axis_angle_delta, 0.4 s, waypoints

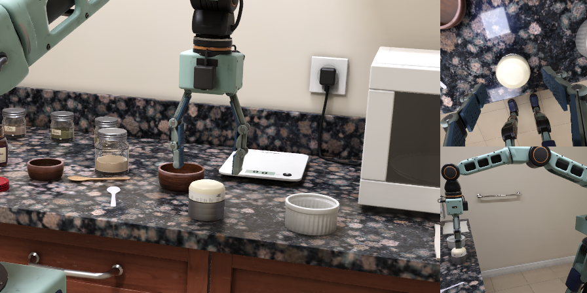R 703 -71 102, 0 0 -100, 0 -100 0, 89. Camera -457 -373 412, 95 23 -23, 25 -97 5

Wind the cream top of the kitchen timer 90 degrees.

position: 0.4 -0.1 -4.0; rotation: -0.01 -1.00 0.06 0.1; gripper: 8.2
